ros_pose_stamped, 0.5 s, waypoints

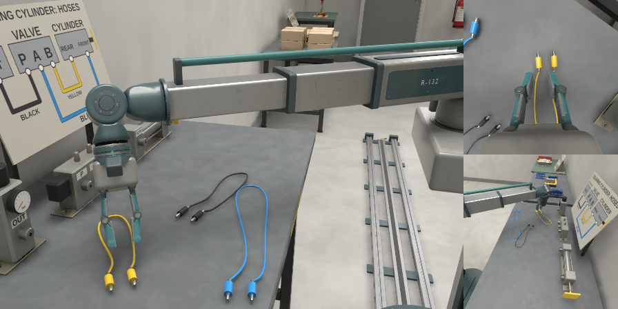R 692 556 67, -24 36 -90, 83 56 0, 29. Camera 347 1111 490, 24 -89 -39, -97 -26 0
pose: {position: {x: 0.6919, y: 0.5563, z: 0.0674}, orientation: {x: -0.455, y: -0.863, z: -0.105, w: 0.195}}
gripper: {position: 0.0286}

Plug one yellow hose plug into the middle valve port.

pose: {position: {x: 0.6703, y: 0.5784, z: 0.0159}, orientation: {x: -0.434, y: -0.873, z: -0.098, w: 0.199}}
